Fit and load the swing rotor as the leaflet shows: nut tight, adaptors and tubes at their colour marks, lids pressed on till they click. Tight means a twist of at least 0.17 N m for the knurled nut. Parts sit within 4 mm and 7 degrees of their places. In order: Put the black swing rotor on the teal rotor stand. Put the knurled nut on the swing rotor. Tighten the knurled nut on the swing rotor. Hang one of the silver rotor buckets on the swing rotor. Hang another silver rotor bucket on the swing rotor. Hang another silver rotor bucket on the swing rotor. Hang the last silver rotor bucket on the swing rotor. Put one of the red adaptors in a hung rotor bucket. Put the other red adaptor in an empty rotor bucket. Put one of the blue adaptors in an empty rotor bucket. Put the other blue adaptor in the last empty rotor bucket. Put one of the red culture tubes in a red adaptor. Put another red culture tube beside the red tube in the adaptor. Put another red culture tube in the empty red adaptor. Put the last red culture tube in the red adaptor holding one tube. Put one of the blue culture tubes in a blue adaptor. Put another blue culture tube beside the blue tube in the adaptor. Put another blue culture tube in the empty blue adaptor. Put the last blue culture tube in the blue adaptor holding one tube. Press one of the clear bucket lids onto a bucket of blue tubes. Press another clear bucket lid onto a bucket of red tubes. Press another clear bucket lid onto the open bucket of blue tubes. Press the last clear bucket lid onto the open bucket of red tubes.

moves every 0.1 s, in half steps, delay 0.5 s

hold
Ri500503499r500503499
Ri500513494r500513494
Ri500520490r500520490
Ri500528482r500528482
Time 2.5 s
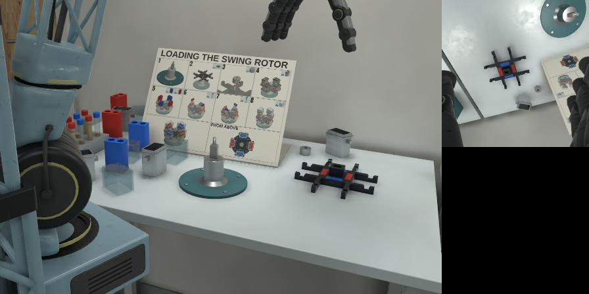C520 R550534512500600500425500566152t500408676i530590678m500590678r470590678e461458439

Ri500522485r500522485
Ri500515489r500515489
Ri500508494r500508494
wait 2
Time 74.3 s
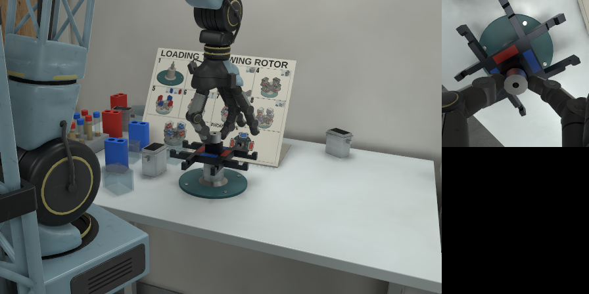C520 R501594524500600500588500548026t500475676i530606671m500524678r470600675e450457446

R501500499500572500500
R501500499500572500500
R500500500500570500500
R500500500500570500500
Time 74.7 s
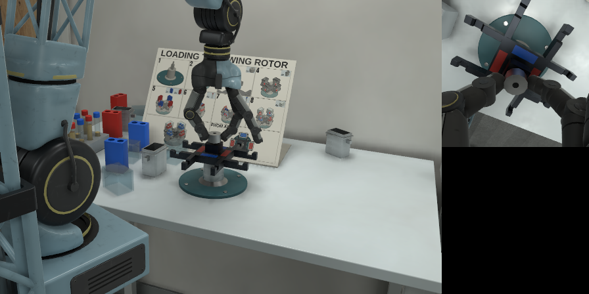C520 R501594524500600500600500496026t500474676i530606671m500524678r470600675e449457446

R500500500500572500500
R500500500500572500500
R500500500500572500500
R500500500500572500500
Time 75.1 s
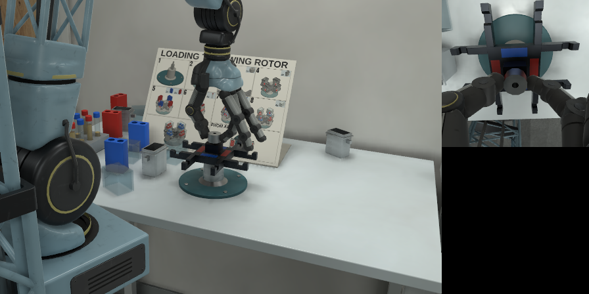C520 R501594524500600500583500445026t500474676i530606671m500524678r470600675e449457447

R500500500500572500500
R500500500500566500500
R500500500500542500500
hold
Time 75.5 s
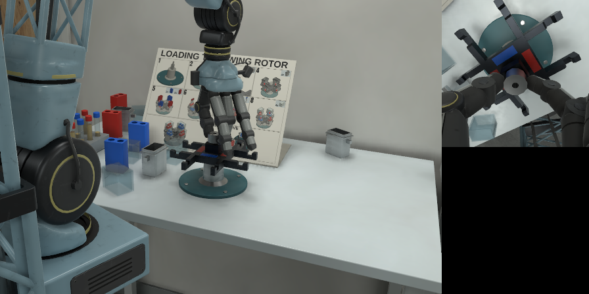C520 R501594524500600500543500410026t500474676i530606671m500524678r470600675e448457447

hold
hold
R500500500500500500500t500503499i500501499m500495499
Rt500501500i500501500m500499500
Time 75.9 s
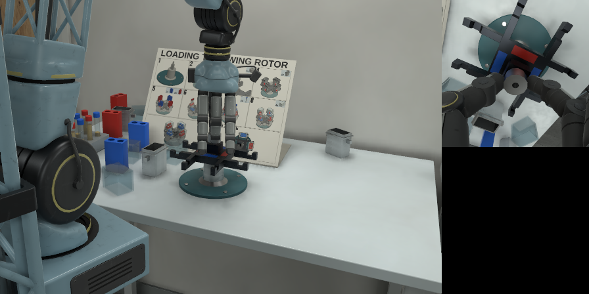C520 R501594524500600500499500400026t500474676i530606671m500524678r470600675e448457447

Rt500499500i500501500m500501500
Rt500499500
Rt500499500m500501500
Rt500498500m500501500
Rt500495500i500502499m500505500r500502499
Rt500495500i500508494r500513492
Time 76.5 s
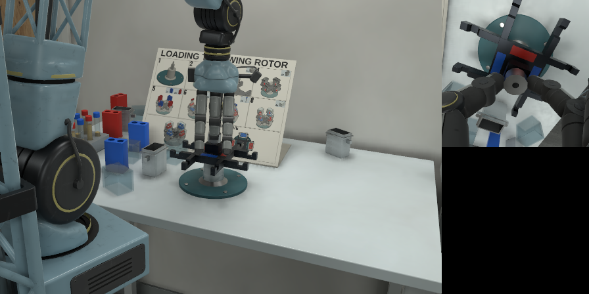C520 R501594524500600500498500400028t500474676i530605672m500525679r470600675e448457447

Ri500511492r500518488
Rm500501500r500518487
Ri500511491r500512491
Ri500509492r500509493
hold
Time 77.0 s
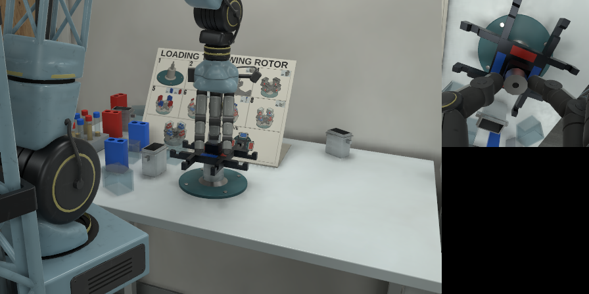C520 R501594524500600500498500400034t500470676i530606671m500528679r470601674e448457447

Ri500504496r500503497
Ri500502498
hold
Rr500504496
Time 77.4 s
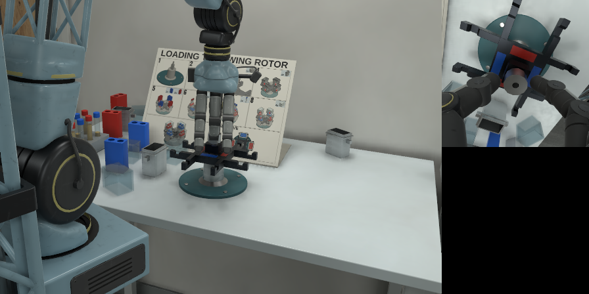C520 R501594524500600500498500400039t500468676i530618662m500530679r470620661e448457447

Ri500501500
hold
hold
R500500500500486500500
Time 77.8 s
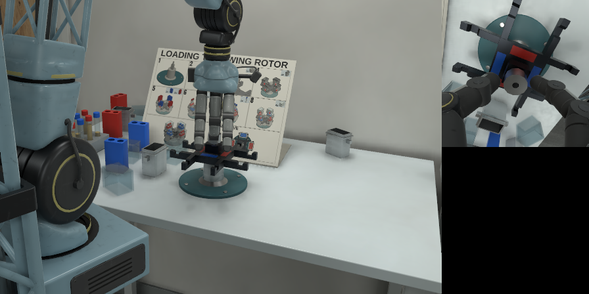C520 R501594524500600500498500400039t500468676i530624657m500530679r470622660e448457447

R500500500500462500500
R500500500500444500500
R500500500500438500500
R499500499500438500500
R500500497500440500500
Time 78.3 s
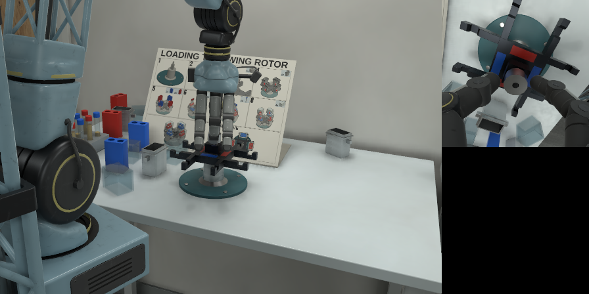C520 R501594524500600500499500400039t500468676i530625657m500530679r470622660e448457447

R501498499500440500500
R500498500500438500500
R500500500500438500500
R500500500500440500500
